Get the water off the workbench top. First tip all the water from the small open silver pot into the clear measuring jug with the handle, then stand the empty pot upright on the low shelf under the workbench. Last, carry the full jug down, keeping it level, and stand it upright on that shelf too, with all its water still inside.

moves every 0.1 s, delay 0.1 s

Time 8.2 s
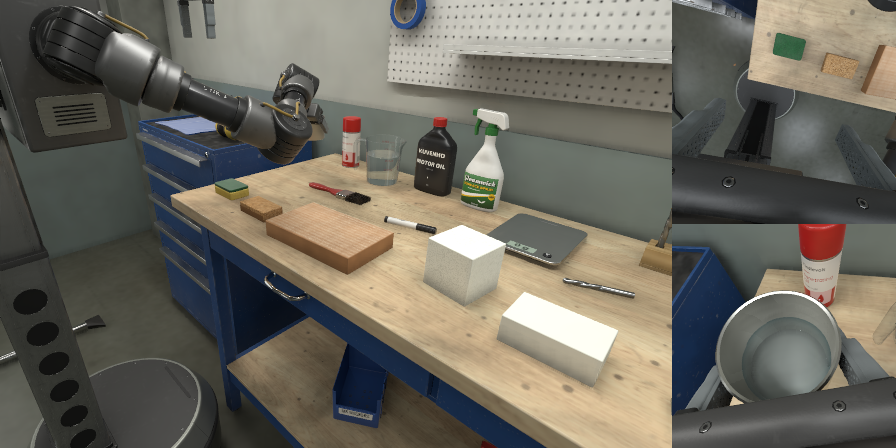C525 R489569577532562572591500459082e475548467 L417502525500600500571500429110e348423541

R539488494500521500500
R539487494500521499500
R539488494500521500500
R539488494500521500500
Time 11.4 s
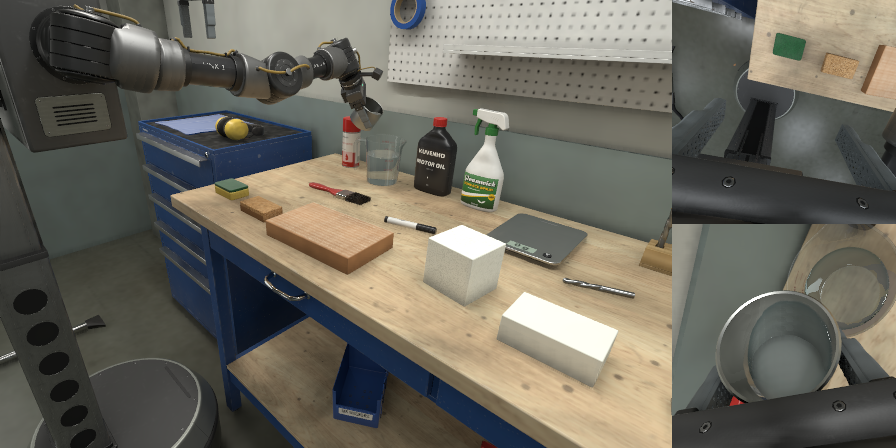C525 R530560577541584536492542410082e468522495 L417502525500600500571500429110e348423541

R503498503509508509500
R503497504509508508500
R503498504510508507500
R504498504510507506500
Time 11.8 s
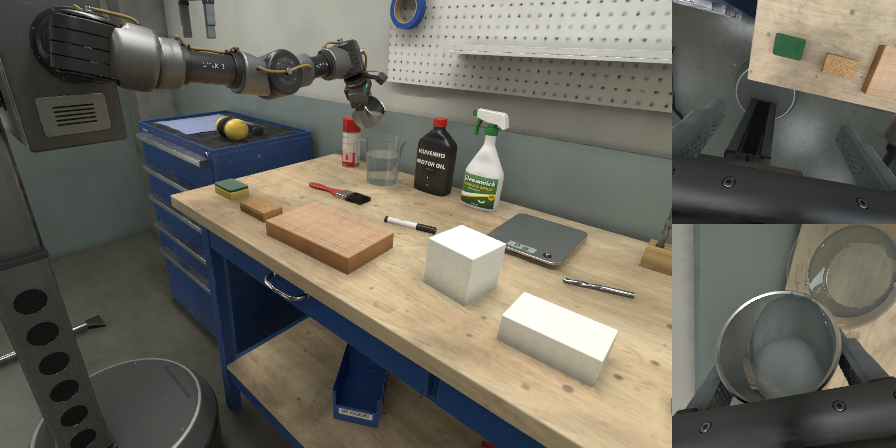C525 R531560578535584542477551417082e468521496 L417502525500600500571500429110e348423541

R505499503511508506500
R505498503511508506500
R504498502511508506500
R505498502511508506500
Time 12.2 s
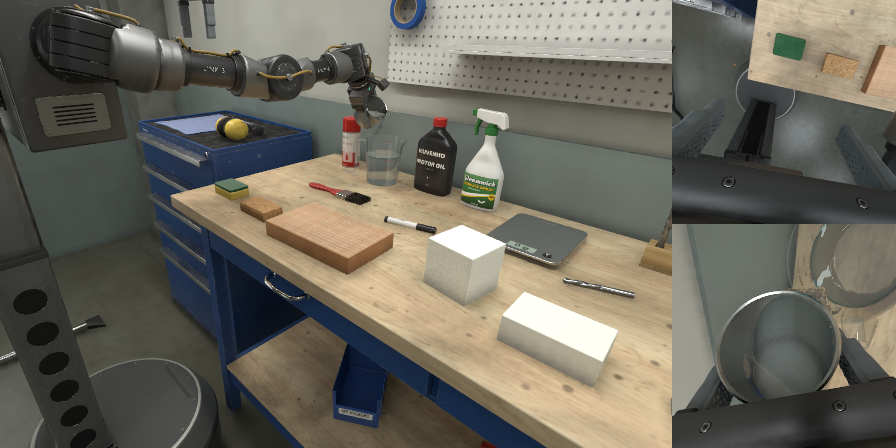C525 R533559580533580550464559428082e468524494 L417502525500600500571500429110e348423541

R505499502511508505500
R505498502511508504500
R505499501511507504500
R505499500512507504500e501516493
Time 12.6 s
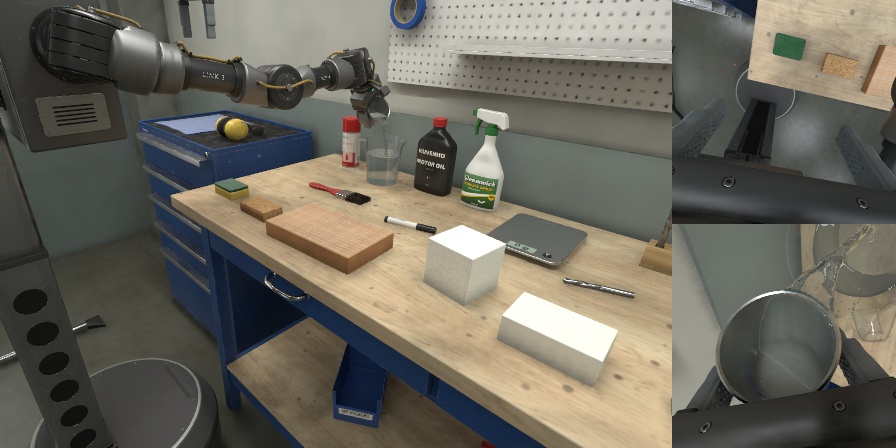C525 R535559580533576557454565440082e468528493 L417502525500600500571500429110e348423541

R505499500512508504500
R505499500512508503500
R505499500512508503500
R505499499512508503500
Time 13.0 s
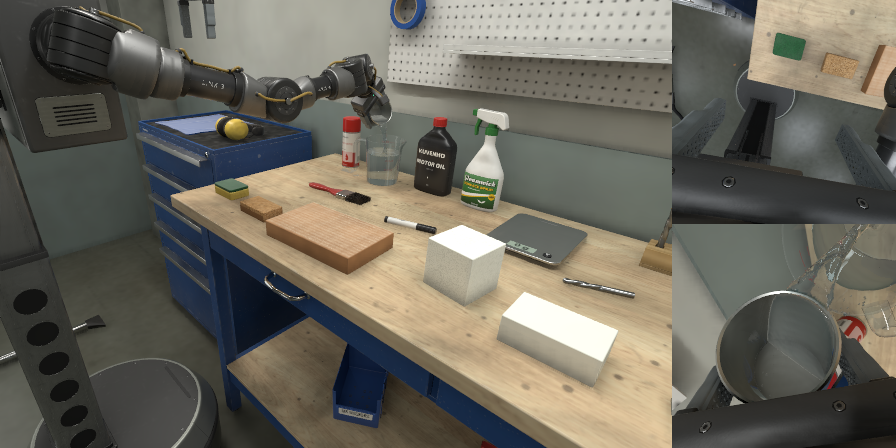C525 R537559580535568564445571455082e468535490 L417502525500600500571500429110e348423541

R505499498512508502500
R505499497512508502500
R506499497513508501500
R506498496513508501500
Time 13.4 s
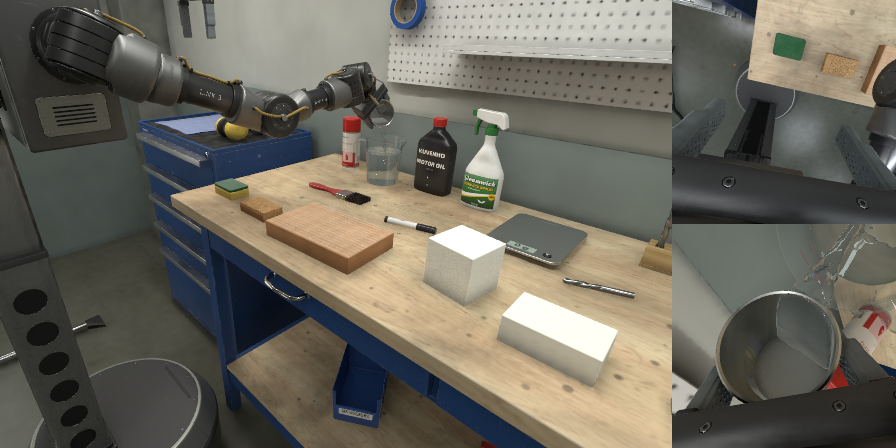C525 R539558580541557571438575475082e465545488 L417502525500600500571500429110e348423541

R506497495514509501500
R507495494516511501500
R506494493517512500500
R506493492518512499500
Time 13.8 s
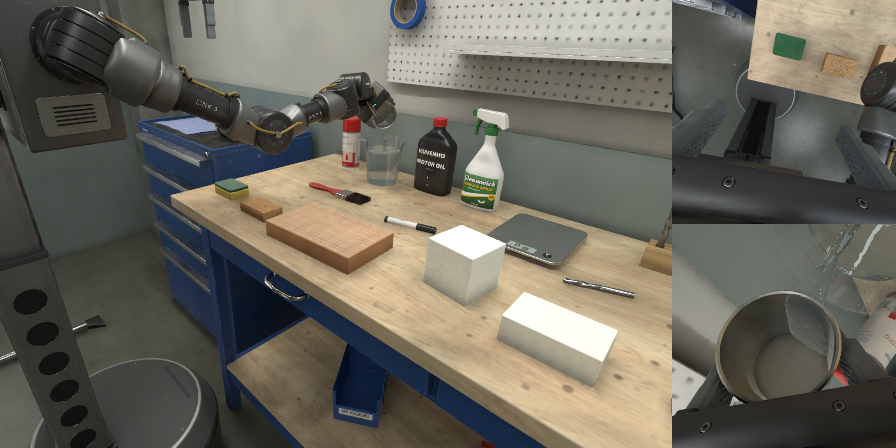C525 R542557578549544575435576498082e460554486 L417502525500600500571500429110e348423541

R505493491518512498500
R505494490518510498500
R502494491518504499500
R500493492518497501500
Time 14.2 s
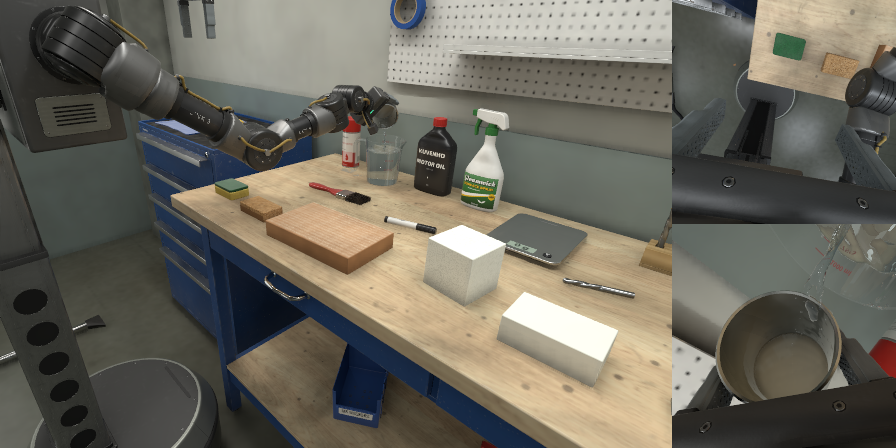C525 R544555574560525576438574525082e454563484 L417502525500600500571500429110e348423541

R498492493517490502500
R498492493516487502500e513498486
R497493494515486501500
R497494495514487501500
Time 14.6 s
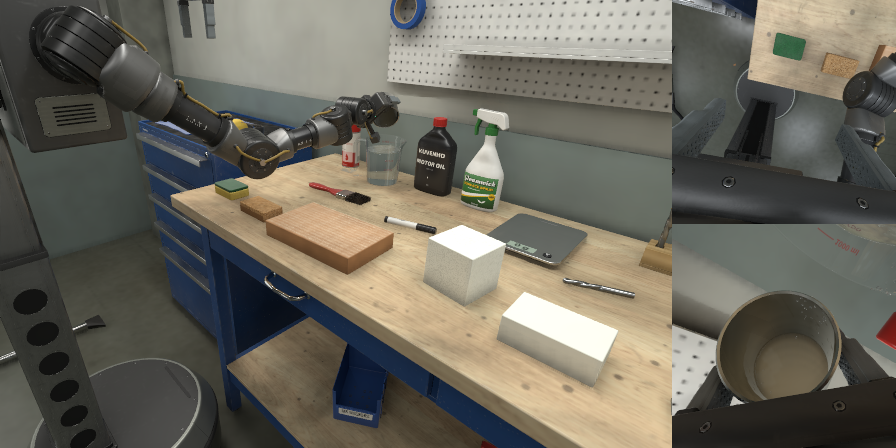C525 R544552572551509586433566533082e457563480 L417502525500600500571500429110e348423541

R497494496511490501500
R498496497507493501500
R498498499
hold
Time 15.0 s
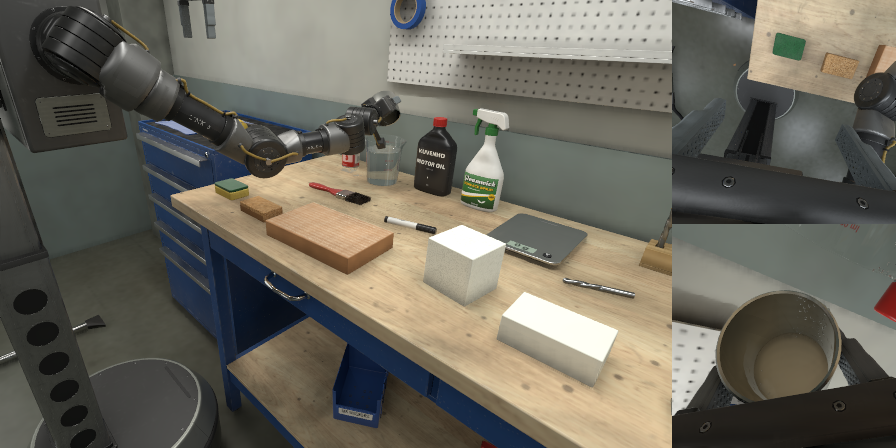C525 R543550570541498591428561533082e460561478 L417502525500600500571500429110e348423541

hold
hold
hold
hold
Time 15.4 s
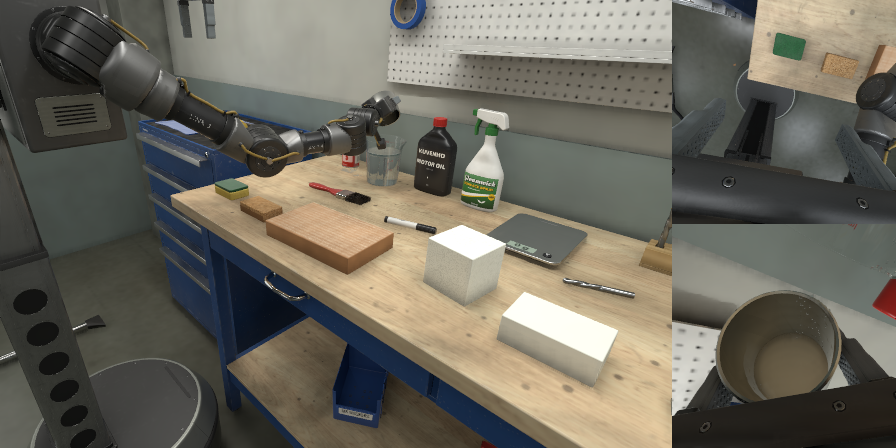C525 R543550570539498592428561533082e461561478 L417502525500600500571500429110e348423541

hold
R499500500498499499500
R497500501494499498500
R495501503488497496500
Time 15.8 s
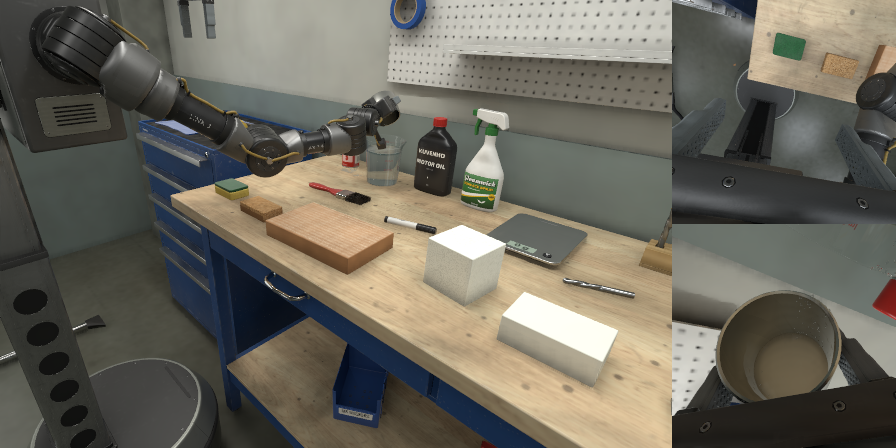C525 R542550570539498592428561532082e461561477 L417502525500600500571500429110e348423541

R492502505482495494500
R490503506475493492500
R487503507471492490500
R487503506468492489500
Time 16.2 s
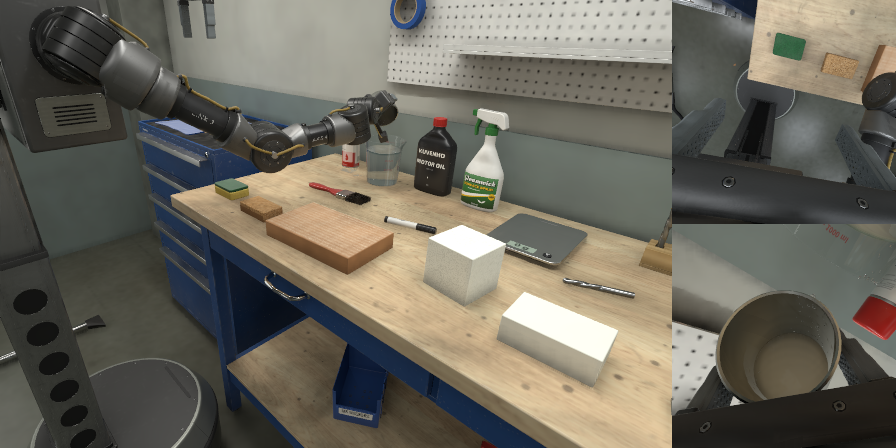C525 R539552572534519592433573509082e466555477 L417502525500600500571500429110e348423541

R486504506467491489500
R488504505467491489500
R488503504468491489500
R488503504467491489500
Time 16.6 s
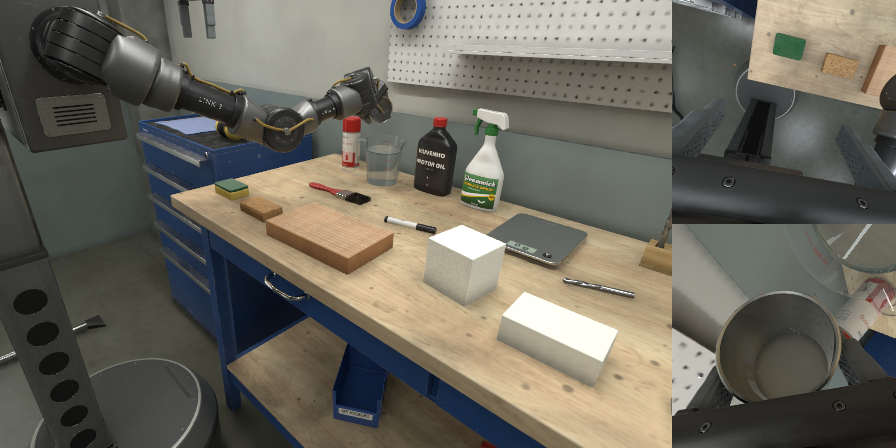C525 R535553574529548583444579475082e470546479 L417502525500600500571500429110e348423541

R488502502468491489500
R490502497469491487500
R493503488471489485500
R501508469478484482500e509495488
